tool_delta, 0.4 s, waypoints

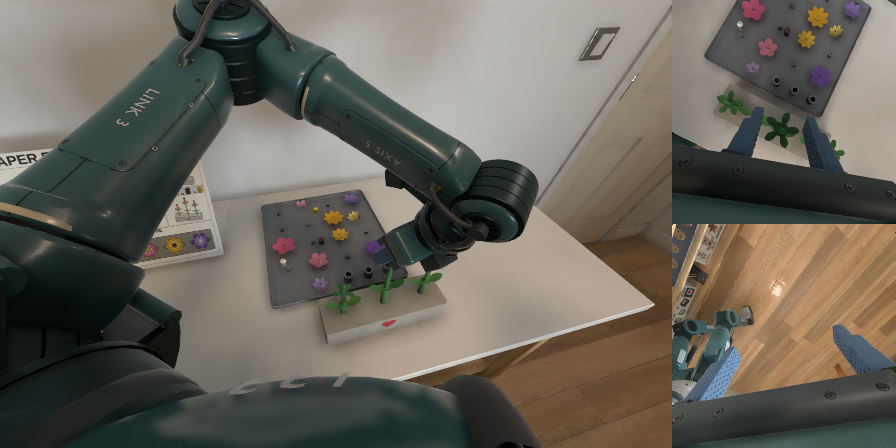R 575 209 -139, 0 100 0, 90 0 -44, 110. L 95 337 281, -25 87 43, 86 0 50, 48. Base. Head 26 44. Camera 1357, 0 70 72, 100 0 0

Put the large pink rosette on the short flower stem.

L518490510499500502500 B500500500 E500500
